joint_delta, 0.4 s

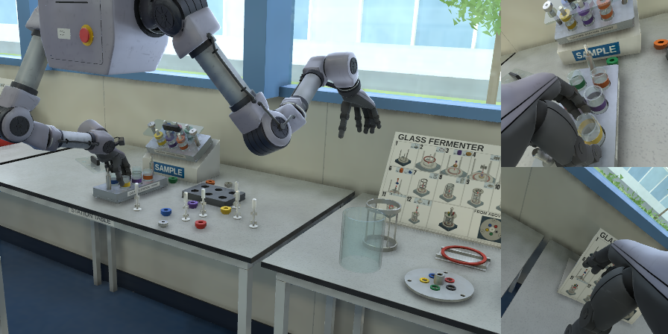R joints 18 28 105 24 -85 11, 551 -419 1104, 0 0 -100, 100 -9 0, 96, tips 15 -12 123, 26 105 124, 5 106 125, -16 106 122, -40 102 103. L joints -35 2 112 -16 -38 51, 292 299 867, 17 -21 -96, -82 -57 -2, 45, tips 14 -17 124, 23 -77 126, 5 -77 125, -11 -41 62, -27 -38 57. Torso joints 609. Base. Camera -872 -1119 1425, 77 58 -27, 61 -79 3

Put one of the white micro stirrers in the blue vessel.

Rt500500500i500500500m500500500r500500500l500500500 L496505532506472499501t500500500i500500500m500500500r500501503l500500501 B500500500
